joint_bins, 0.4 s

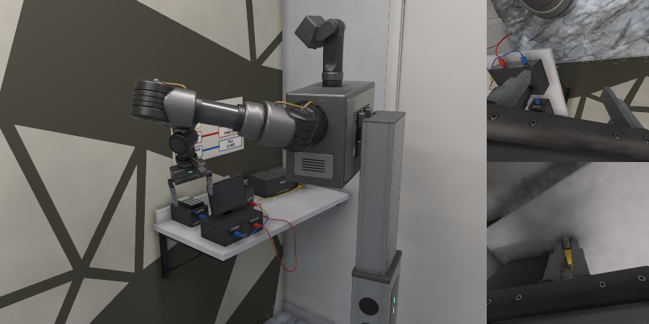R joints 69 71 -122 64 -26 5 33, 416 -726 21, 23 -14 -96, -84 47 -27, 12. L joints 111 42 -118 126 -56 3 134, 444 214 266, 5 -24 -97, 63 76 -15, 110. Torso joints 893. Base. Camera -385 1411 784, 45 -85 -27, -89 -46 -3

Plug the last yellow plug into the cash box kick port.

133 140 128 147 122 122 121 0 128 128 128 129 128 128 128 255 128 128 128 128
